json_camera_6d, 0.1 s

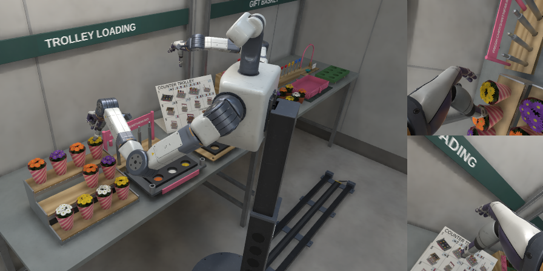R -157 -433 1888, -31 57 76, -54 -76 36, 96, tips 15 -12 123, 21 106 124, 4 106 125, -13 107 122, -28 104 102. L -498 -13 1555, -46 81 37, 27 52 -81, 81, tips 15 1 124, 23 -94 125, 6 -95 125, -10 -40 66, -21 -39 59. Base. Camera 1132, 6 -85 -53
{"right": {"position": [-0.157, -0.433, 1.888], "rotation": [-0.784, 0.293, -0.548, -0.536, -0.765, 0.358], "gripper": 0.096, "thumb": [0.015, -0.012, 0.123], "index": [0.021, 0.106, 0.124], "middle": [0.004, 0.106, 0.125], "ring": [-0.013, 0.107, 0.122], "little": [-0.028, 0.104, 0.102]}, "left": {"position": [-0.498, -0.013, 1.555], "rotation": [0.844, 0.269, 0.463, 0.275, 0.525, -0.806], "gripper": 0.081, "thumb": [0.015, 0.001, 0.124], "index": [0.023, -0.094, 0.125], "middle": [0.006, -0.095, 0.125], "ring": [-0.010, -0.040, 0.066], "little": [-0.021, -0.039, 0.059]}, "base": [0.000, 0.000, 0.000]}

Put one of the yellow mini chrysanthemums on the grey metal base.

{"right": {"position": [-0.158, -0.433, 1.888], "rotation": [-0.784, 0.293, -0.547, -0.536, -0.765, 0.358], "gripper": 0.096, "thumb": [0.015, -0.012, 0.123], "index": [0.021, 0.106, 0.124], "middle": [0.004, 0.106, 0.125], "ring": [-0.013, 0.107, 0.122], "little": [-0.028, 0.104, 0.102]}, "left": {"position": [-0.498, -0.009, 1.558], "rotation": [0.844, 0.269, 0.463, 0.275, 0.525, -0.806], "gripper": 0.081, "thumb": [0.015, 0.001, 0.124], "index": [0.023, -0.095, 0.125], "middle": [0.006, -0.095, 0.125], "ring": [-0.010, -0.040, 0.066], "little": [-0.021, -0.039, 0.059]}, "base": [0.000, 0.000, 0.000]}
